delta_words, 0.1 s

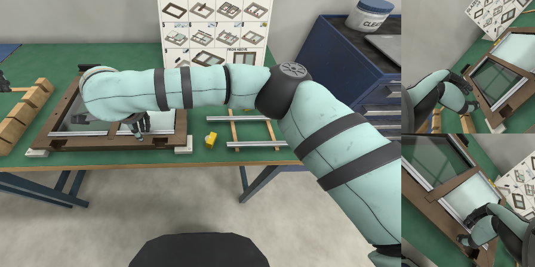R -163 380 258, 1 97 -24, -2 24 97, 24, tips 13 21 104, 18 57 104, 3 58 105. L -410 226 249, 0 100 0, 3 0 -100, 24, tips 13 -21 105, 17 -58 105, 3 -58 105. Base. Camera 430, 1 83 56, 100 -1 0

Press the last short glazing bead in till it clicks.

R up 3 near 2 tipnear 1 open 1t499501500i500501501m500499500 L right 0 close 1t500500500i500500500m500499500 B500500500
